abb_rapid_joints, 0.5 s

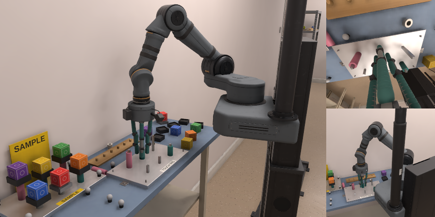R joints 40 -84 42 116 -7 26 18, 426 134 44, 1 0 -100, 34 -94 0, 31. Torso joints 793. Base. Camera 46 1133 543, 27 -92 -29, -96 -28 0
MoveAbsJ [40.4,-84.3,41.9,115.6,-6.8,25.6,17.5], vmax, fine, tool0;
g_MoveTo 30.5;
Set_torso [793.5];
Set_base [0.0,0.0,0.0];

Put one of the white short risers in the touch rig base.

MoveAbsJ [39.4,-81.5,32.9,116.5,-9.2,35.1,13.1], vmax, fine, tool0;
g_MoveTo 33.6;
Set_base [0.0,0.1,0.0];
